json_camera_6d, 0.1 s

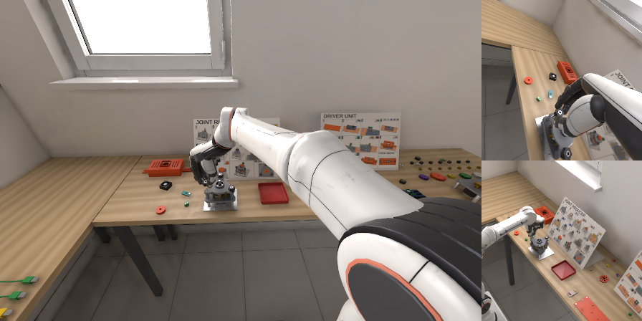R -127 78 676, -1 83 56, -73 -39 57, 15, tips 21 50 176, 33 88 177, 9 85 177, -15 61 79, -31 60 72. Base. Camera 586, 0 -83 -56
{"arm": {"position": [-0.127, 0.078, 0.676], "rotation": [-0.686, 0.406, -0.605, -0.728, -0.388, 0.565], "gripper": 0.015, "thumb": [0.021, 0.050, 0.176], "index": [0.033, 0.088, 0.177], "middle": [0.009, 0.085, 0.177], "ring": [-0.015, 0.061, 0.079], "little": [-0.031, 0.060, 0.072]}, "base": [0.000, 0.000, 0.000]}

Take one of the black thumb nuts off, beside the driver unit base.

{"arm": {"position": [-0.112, 0.074, 0.679], "rotation": [-0.704, 0.396, -0.589, -0.710, -0.397, 0.582], "gripper": 0.000, "thumb": [0.022, 0.063, 0.172], "index": [0.032, 0.080, 0.175], "middle": [0.008, 0.076, 0.174], "ring": [-0.015, 0.061, 0.079], "little": [-0.030, 0.059, 0.073]}, "base": [0.000, 0.000, 0.000]}
